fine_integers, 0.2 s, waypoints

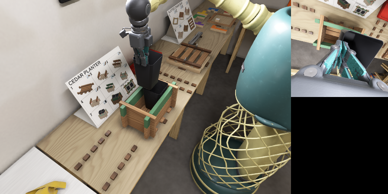R 671 242 387, -3 -8 -100, -25 -96 9, 2. Camera 453 902 854, 21 -68 -71, -96 -29 0
67135,24191,38728,30307,-3927,-220,236

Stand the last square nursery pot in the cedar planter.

66898,29123,38405,30349,-3933,-133,2
